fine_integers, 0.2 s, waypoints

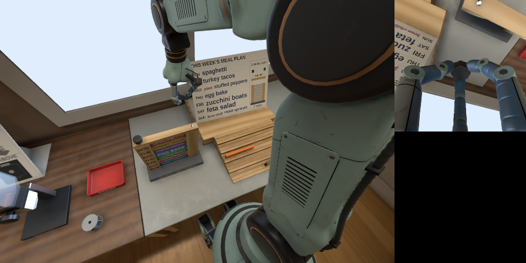R 441 50 316, 1 0 -100, 23 97 0, 23, tips 0 -19 145, 17 10 146, -18 10 146. Base. Camera 39 179 692, 52 -25 -82, -43 -90 0
44120,5025,31550,3631,31145,41,2279,0,-1852,14544,1683,987,14594,-1765,973,14569,0,0,0

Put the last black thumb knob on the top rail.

42210,4950,31477,1110,31342,-11,828,0,-398,13833,-218,-211,13494,134,73,13569,1,-1,0
